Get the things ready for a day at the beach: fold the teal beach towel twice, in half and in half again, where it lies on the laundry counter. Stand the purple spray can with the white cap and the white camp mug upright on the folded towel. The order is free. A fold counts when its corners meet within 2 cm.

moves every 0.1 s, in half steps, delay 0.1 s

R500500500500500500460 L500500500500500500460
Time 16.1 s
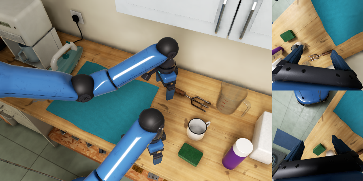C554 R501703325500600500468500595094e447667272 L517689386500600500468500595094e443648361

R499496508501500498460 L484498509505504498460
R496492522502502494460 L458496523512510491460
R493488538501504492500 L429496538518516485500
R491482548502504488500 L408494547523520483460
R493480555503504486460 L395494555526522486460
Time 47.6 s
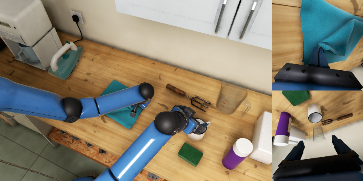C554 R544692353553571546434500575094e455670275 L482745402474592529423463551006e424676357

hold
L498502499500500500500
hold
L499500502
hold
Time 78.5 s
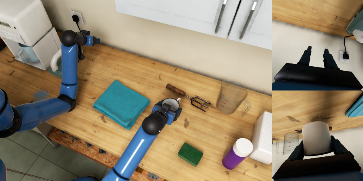C554 R522723388539557572412500547081e451720288 L430699481527567569407500536042e397725396

R397498548500478500500
R398500546500478500500
R398500546500476500500
R398498546502476501500
R396500545502478501500
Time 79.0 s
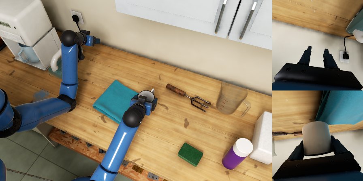C554 R493723401522557579404500527081e442722292 L430699481527567569407500536042e397725396

R399502544500480500500
R403502543500480500500
R411502540500480500500
R419506534500482500500
R434512529500488500500
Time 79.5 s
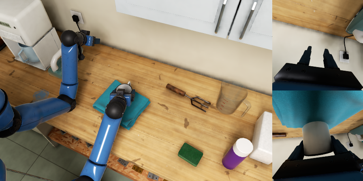C554 R467724413507557582400501508081e434722297 L430699481527567569407500536042e397725396

R449518522499490502500
R471524511
R490528503
R498520499
hold
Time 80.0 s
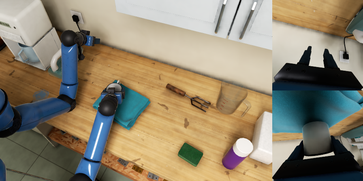C554 R458731417502558582400500502081e431722297 L430699481527567569407500536042e397725396

hold
hold
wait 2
R500504500
R500508500
R499510497
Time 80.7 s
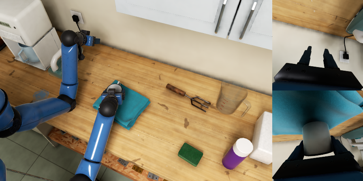C554 R458732417502558582400500502081e431722297 L430699481527567569407500536042e397725396

R499510497
R500510500
R500510500
R501510498
R501512498
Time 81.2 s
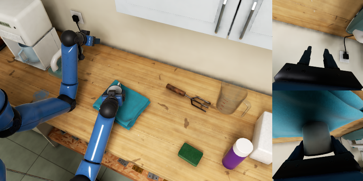C554 R458734417502557582400500502081e431723296 L430699481527567569407500536042e397725396

hold
R500500500500500500500
hold
hold
R500502500
hold
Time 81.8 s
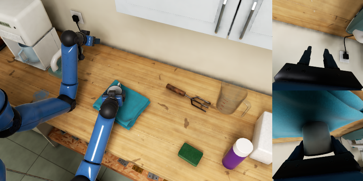C554 R458734417502557582400500502081e431723296 L430699481527567569407500536042e397725396

hold
R500502500500500500513
hold
hold
hold
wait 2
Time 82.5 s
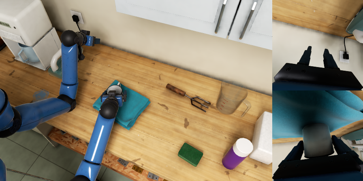C554 R458735417502557582400500502094e431723296 L430699481527567569407500536042e397725396

hold
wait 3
R499480480
R499462457
R507444441498502499500
R517434430498504499500
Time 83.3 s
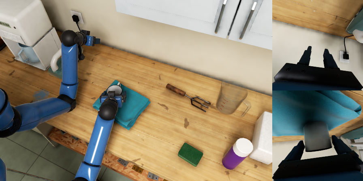C554 R458729411502557582400500502094e431727292 L430700481527567569407500536042e397725396

R537426426497510501500
R556426427497516503500
R573430429494520504500
R585440429494524504500
R594450428494526504500
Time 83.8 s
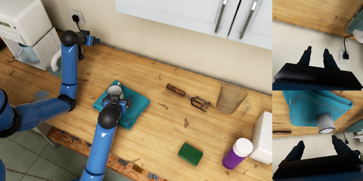C554 R469712393510559580401498513094e436727290 L430699481527567569407500536042e397725396

R601460428492528504500
R604468430492530504500
R606476430492530504500
R608478431492530504500
R606480430492530504500
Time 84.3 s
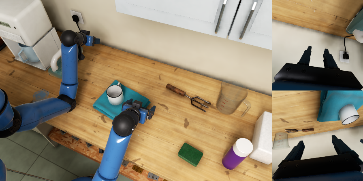C554 R500701372529565570409497542094e451721288 L430699481527567569407500536042e397725396

R604482430494530504500
R606484430494532504500
R604488430492530504500
R604488430493528502500
R604490430493528502500
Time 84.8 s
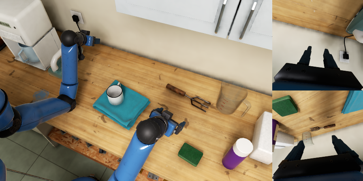C554 R529697353544571555425497566094e464713284 L430699481527567569407500536042e397725396

R604492430494528504500
R602494431495526502500
R599496432495522502500
R592498435495520502500
R583498441496518501500
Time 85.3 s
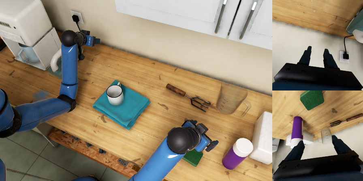C554 R558695334553575539442498582094e477703278 L430699481527567569407500536042e397725396

R571500451497516501500
R561500461497512501500
R548500467498510499500
R537498473498508499500
R520498486
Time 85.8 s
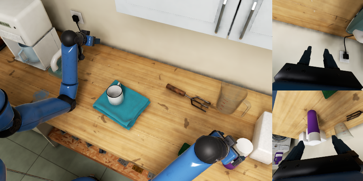C554 R575696322557577530453500588094e484695274 L430699481527567569407500536042e397725396

R506498496500502500500
R498500499
hold
R501504503
R516522510
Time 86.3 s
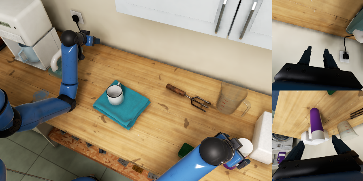C554 R577696321557577529454500589094e484695273 L430699481527567569407500536042e397725396

R532540516
R541554521
R543556522501500498500
R539552521
R534544519
